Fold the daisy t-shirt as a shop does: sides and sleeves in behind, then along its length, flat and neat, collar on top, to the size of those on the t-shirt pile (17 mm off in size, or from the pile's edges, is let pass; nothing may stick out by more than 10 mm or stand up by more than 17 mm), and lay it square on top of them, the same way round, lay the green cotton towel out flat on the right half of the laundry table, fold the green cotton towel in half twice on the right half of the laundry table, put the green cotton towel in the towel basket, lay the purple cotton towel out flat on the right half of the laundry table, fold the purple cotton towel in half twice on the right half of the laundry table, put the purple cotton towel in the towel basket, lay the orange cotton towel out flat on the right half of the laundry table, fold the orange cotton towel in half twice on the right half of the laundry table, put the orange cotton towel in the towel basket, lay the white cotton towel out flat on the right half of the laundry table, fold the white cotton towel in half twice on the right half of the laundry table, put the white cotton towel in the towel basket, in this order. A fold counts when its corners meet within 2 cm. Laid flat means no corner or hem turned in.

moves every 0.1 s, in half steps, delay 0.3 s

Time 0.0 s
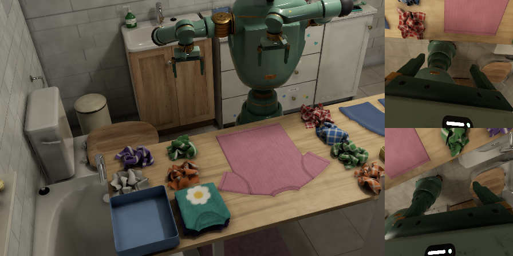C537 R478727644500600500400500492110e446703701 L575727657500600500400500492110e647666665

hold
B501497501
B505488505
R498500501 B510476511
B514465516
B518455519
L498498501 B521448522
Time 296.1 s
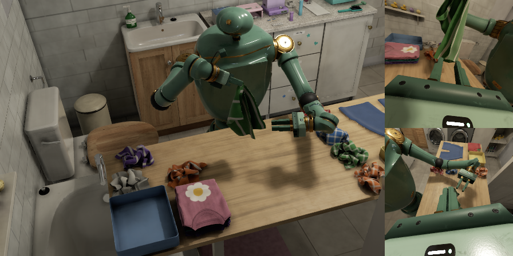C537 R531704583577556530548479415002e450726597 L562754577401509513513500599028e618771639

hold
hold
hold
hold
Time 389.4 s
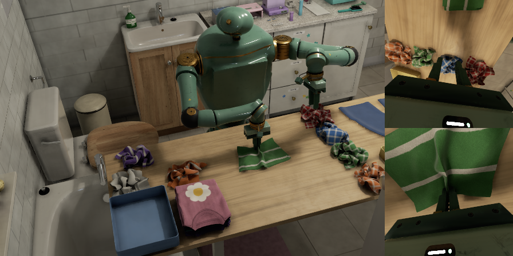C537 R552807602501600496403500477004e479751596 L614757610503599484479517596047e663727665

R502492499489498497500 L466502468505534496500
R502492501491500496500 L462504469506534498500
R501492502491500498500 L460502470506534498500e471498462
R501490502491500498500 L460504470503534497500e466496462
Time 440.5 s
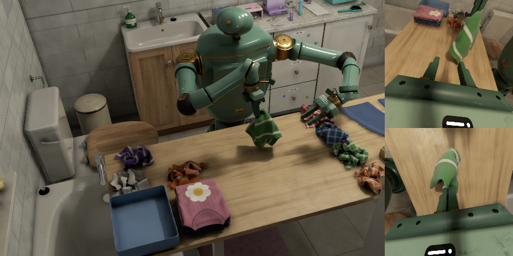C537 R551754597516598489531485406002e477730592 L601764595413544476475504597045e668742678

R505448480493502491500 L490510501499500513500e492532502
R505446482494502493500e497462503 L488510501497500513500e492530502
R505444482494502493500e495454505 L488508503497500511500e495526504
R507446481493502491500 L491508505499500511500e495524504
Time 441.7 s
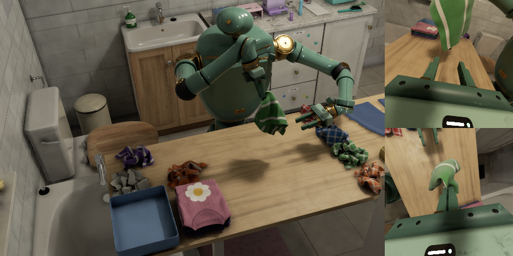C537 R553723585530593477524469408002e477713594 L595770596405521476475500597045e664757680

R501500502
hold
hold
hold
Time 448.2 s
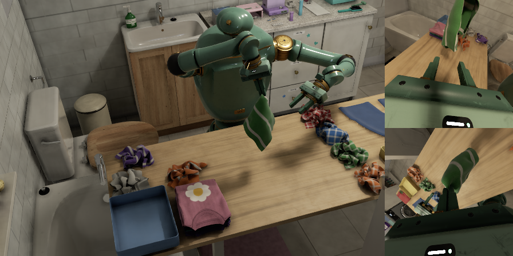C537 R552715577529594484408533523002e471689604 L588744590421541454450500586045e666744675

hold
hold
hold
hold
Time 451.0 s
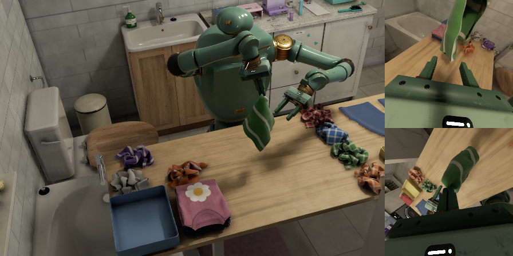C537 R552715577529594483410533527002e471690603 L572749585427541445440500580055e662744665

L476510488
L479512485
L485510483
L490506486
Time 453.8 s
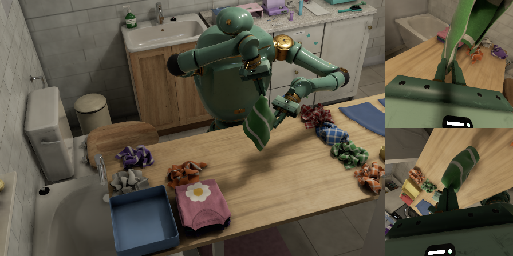C537 R552715577529594483410533527002e471690603 L562754577435541436430500571010e654750655

L501500502500500500497
hold
hold
hold
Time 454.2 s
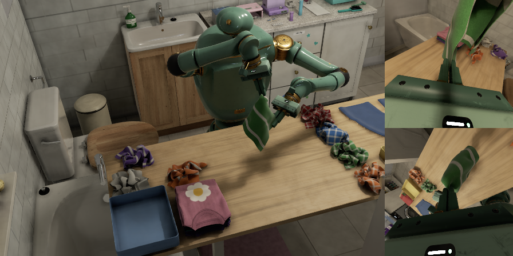C537 R552715577529594483410533527002e471690603 L562754577435541436430500571003e654750655

hold
L498498501500500500505
hold
R498500499498494501500 L504498501501502496500
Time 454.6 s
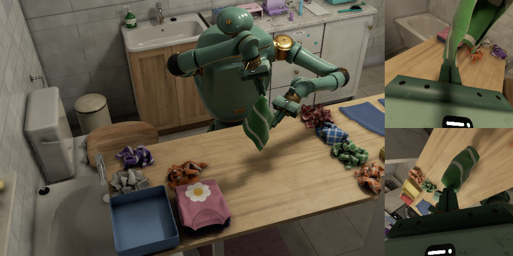C537 R552715577529594483410533527002e471690603 L563754577435541436430499571003e654750655

R495500497497486503500 L511496501502504493500
R494502493493478506500 L515494502505506488500
R493506491490472507500 L519494501508508483500
R491508490488468508500 L521496500509508481500
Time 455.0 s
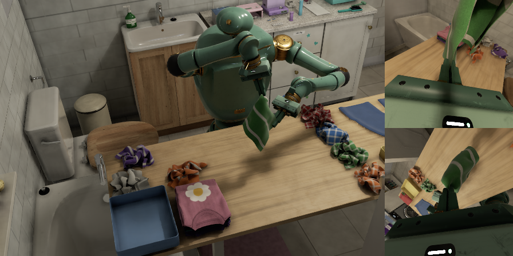C537 R552715577529594483409533524002e471690603 L563754577435542437431501572003e654749655

R489510489488466508500 L518496499509508481500
R489510489488466508500 L518496499509508481500
R492512492490466507500 L518494497509510481500
R494514493490466509500 L518494499509510481500
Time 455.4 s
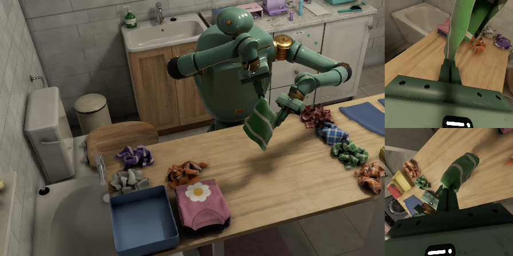C537 R550717575528594483404529502002e471693602 L567753577437553443435504576003e655743654

R493516491488466510500 L520498498509508481500
R493516491488466508500 L520498498509508481500
R493516491488466508500 L520496498509510481500
R493514490488466508500 L518498499507508479500
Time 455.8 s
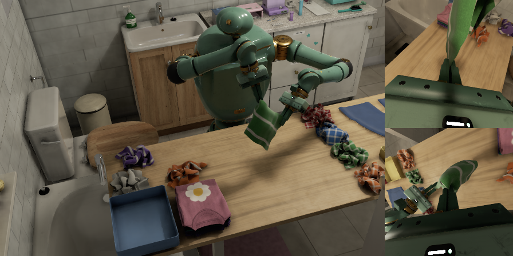C537 R548720572527595482406522475002e470697600 L571752576442565451441508580003e654736652

R493516491488466510500 L516500498505506480500
R492518492489466511500 L516500498505506480500
R492520492489468511500 L518500499505506480500
R489522491488468510500 L518502499503504481500
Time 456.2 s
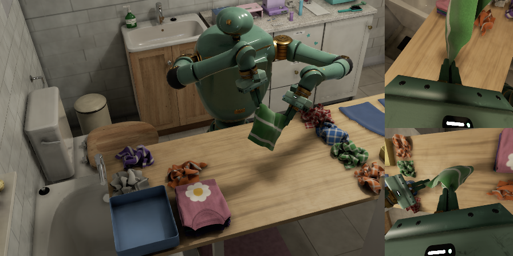C537 R547723570526595480414513450002e469701598 L575752576449575458447511584003e653731649

R489526491488468510500 L518502499502504479500
R489526491490468509500 L518502497502506479500
R491526490489466511500e500534492 L516502498503506481500
R493528490489466511500 L514504498505506480500
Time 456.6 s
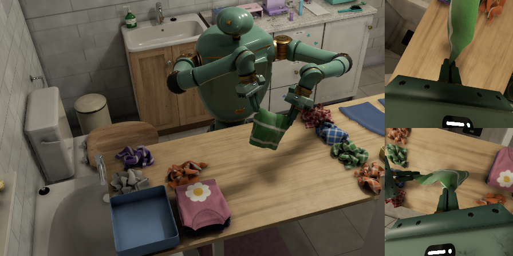C537 R545728568524595479429502430002e469706596 L579753575459583462453516587003e651726647

R494530493488468510500 L516504498505504480500
R494530493488468510500 L512504497503504481500
R495528491488466510500 L512502497502506479500
R497528490489466511500 L512502499502506479500
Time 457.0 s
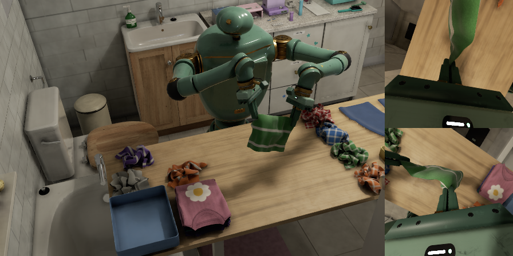C537 R543734565522595477448491415002e468713595 L583754574470589466460520589003e648722645

R495530491489468513500 L512504497501504481500
R495530491489468513500 L513506496500502484500
R494532493489468513500 L513508496498502484500
R496532493489468513500 L512510497498502484500
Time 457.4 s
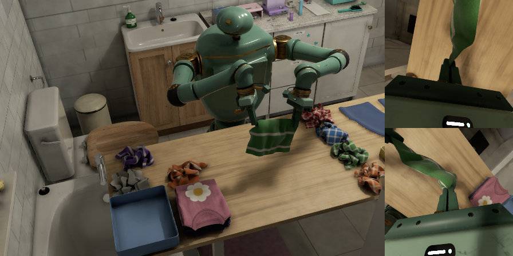C537 R542741563520594474472480406002e468720594 L585755574483593469466524591003e645719642

R498530492489468513500e508538498 L509510495497502482500
R500530494491468513500 L509512495497502482500
R500532494491468513500 L509512495498502484500
R501526496491474511500 L505510495498502486500
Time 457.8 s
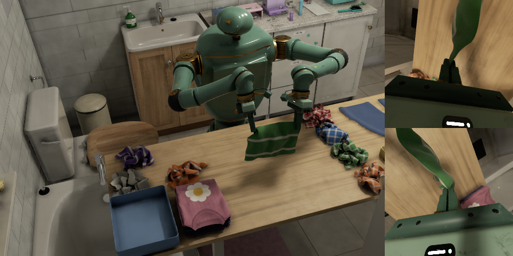C537 R542748561517594471498471404002e468726593 L588757572494594468471529591003e643717641

R499516498492482508500 L503508497499500490500
R500508500497490505500
L500500500
L500500500500502500500
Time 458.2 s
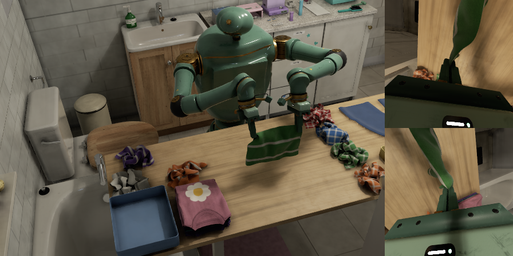C537 R542754560515594469520466408002e470733593 L590760571504594466476534591003e640717639

hold
hold
hold
hold
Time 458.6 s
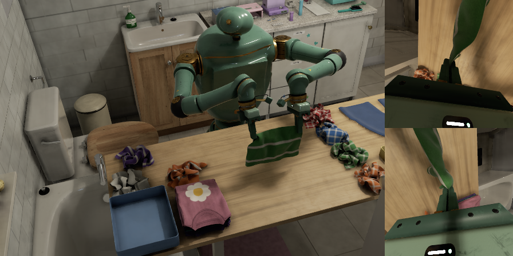C537 R542755560515594469523466409002e470734593 L590760571505594466476534591003e640717639

hold
hold
R499500504502496493500 L497486505
R498502509507494488500 L496470509499500498500
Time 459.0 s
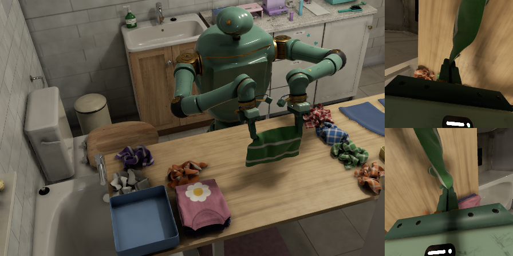C537 R542755560515594469523466409002e470734593 L590760571505594466476534591003e640717639

R500504515511494480500 L494456514
R503504520514492475500 L490446515501498498500
R506504521513490473500 L488442516501498498500
R508504521515490471500 L486442516
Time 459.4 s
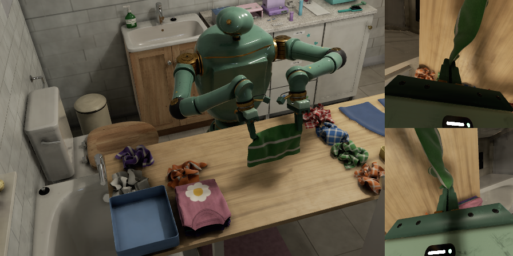C537 R542755561521594472524468408002e468736593 L590756572505594466476534591003e640715639

R510506522515490471500 L486444518501500498500
R514508521515490473500e489552513 L488444516
R516506520517492472500 L487446514501498496500
R520504519519494472500 L487450514501498496500
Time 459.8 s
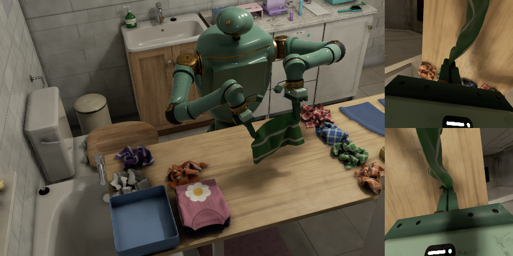C537 R543756565542590484524472407002e463744595 L587744575507594466476534591003e638707640

R522504521517494472500 L486452516501498496500
R525506522517494472500 L486454516501498496500
R527508524519496472500 L485456514503498495500
R529508523519496472500 L483458513502498493500
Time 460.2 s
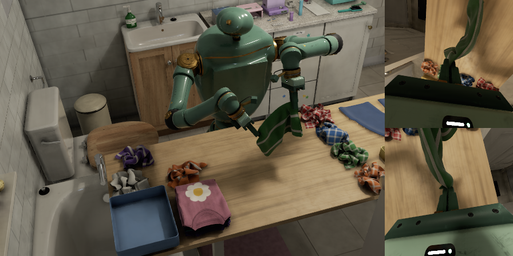C537 R547758569560580498524479405002e462754598 L584733578510594467476534591003e634698641

R533510522519494472500 L481456514500498494500
R535512521518494474500 L480456516501498496500
R528508517513496480500 L483464513
R518506512511498487500 L488474510499500498500
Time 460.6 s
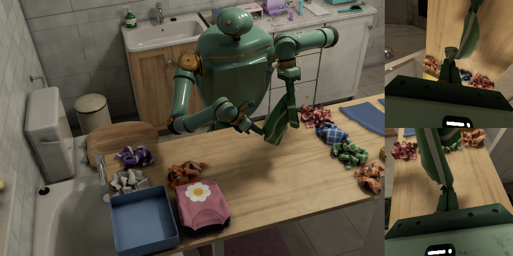C537 R553760573575566510524487404002e463764602 L581724581514594469476534591003e629690642

R508504506506500492500 L495486505499500498500
hold
hold
hold
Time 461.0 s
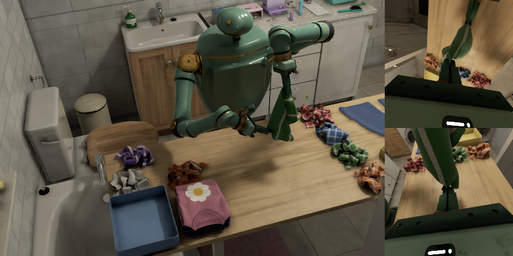C537 R559761576583553518525493404002e466771605 L578718583517594469476534591003e624684644

R500502500499500502540
R500502500499500502540
R499500502499500502534
hold
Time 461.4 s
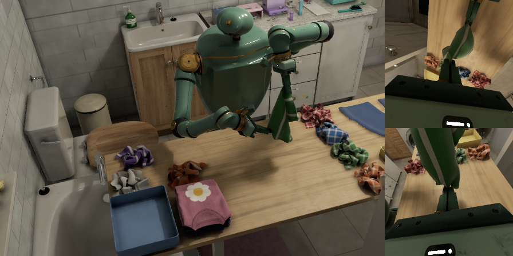C537 R559761577584552518525493403003e466772606 L578718583517594469476534591003e623684644

hold
R500498500
hold
R494498500501500498500e501506504
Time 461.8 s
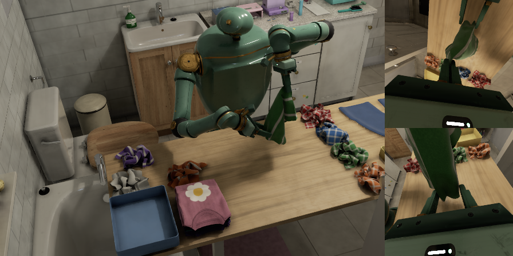C537 R559761577583553518525493403050e466772606 L578717583517594469476534591003e624684644

R487498499e496508507
R481500497503500495500
R474500497504500493500
R470500496506498490500
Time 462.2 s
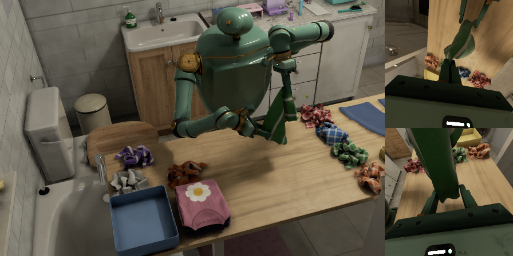C537 R558761576583552518525493403050e466772606 L578717583517594469476534591003e624684644

R469498494506498490500
R471502494504500493500
R472500495504500493500
R479500498504500493500
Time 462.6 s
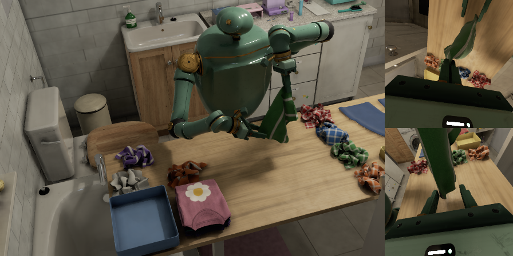C537 R552761575586547520525495403050e463774608 L578718583517594469476534591003e624684644

R484498496503500495500
hold
R498500501
hold
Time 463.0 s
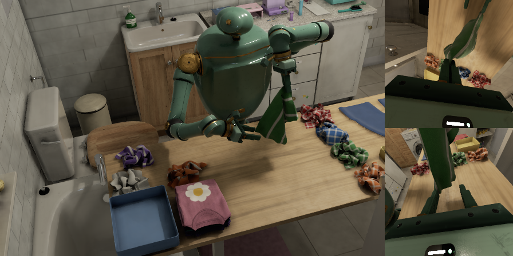C537 R547762574589541521525496403050e459776611 L578717583517594469476534591003e624684644

hold
hold
hold
hold
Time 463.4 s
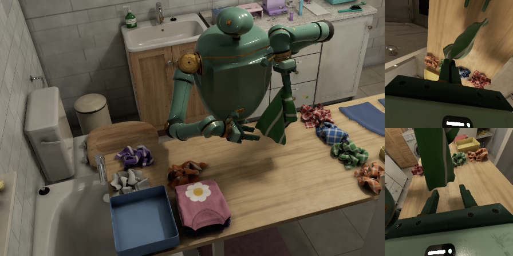C537 R546762574589541521525496403050e458776611 L578717583517594469476534591003e624684644

hold
hold
hold
hold
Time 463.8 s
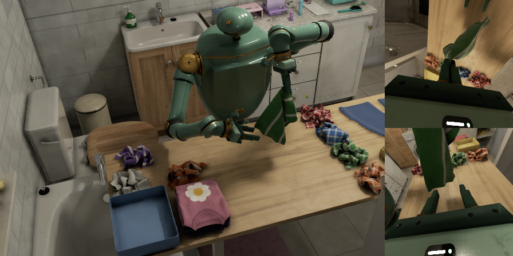C537 R546762574589541521525496403050e458776611 L578717583517594469476534591003e624684644

hold
hold
hold
hold
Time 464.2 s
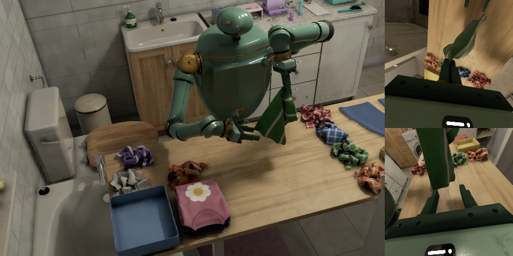C537 R546762574589541521525496403050e458776611 L578718583517594469476534591003e624684644

hold
hold
hold
hold
